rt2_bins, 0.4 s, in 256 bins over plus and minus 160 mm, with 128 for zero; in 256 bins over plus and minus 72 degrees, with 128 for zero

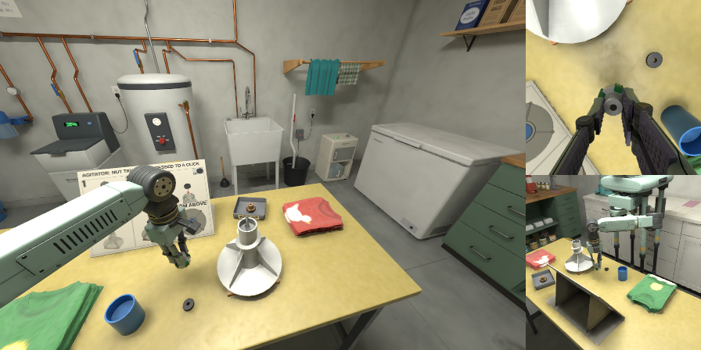R 608 128 911, 0 0 -100, -89 46 0, 21. Base. Camera 243 -23 1365, 83 -22 -52, -25 -97 0

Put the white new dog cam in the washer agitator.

0 127 115 170 128 128 116 222 128 128 128
